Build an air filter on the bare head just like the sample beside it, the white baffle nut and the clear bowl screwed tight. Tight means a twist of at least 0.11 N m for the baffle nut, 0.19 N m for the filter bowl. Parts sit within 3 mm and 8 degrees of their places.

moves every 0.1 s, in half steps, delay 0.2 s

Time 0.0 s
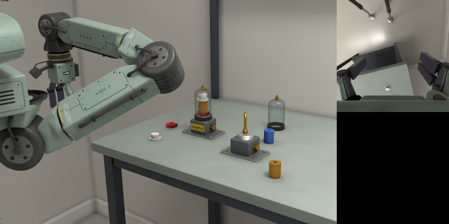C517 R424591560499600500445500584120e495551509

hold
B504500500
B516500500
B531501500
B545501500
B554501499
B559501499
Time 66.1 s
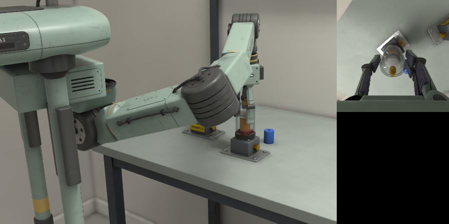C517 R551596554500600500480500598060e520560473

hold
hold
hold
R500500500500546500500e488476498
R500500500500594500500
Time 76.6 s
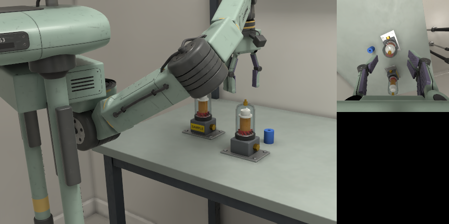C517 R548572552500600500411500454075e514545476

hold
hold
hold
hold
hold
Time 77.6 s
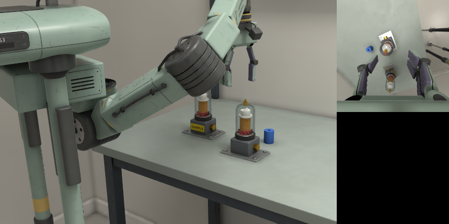C517 R546569551500600500411500454075e513544475

hold
hold
hold
hold
hold
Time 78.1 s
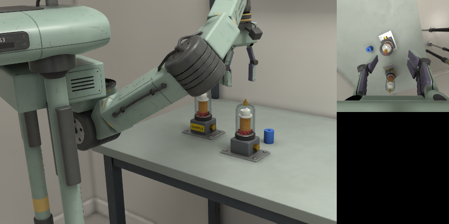C517 R546569551500600500411500454075e513544475

done
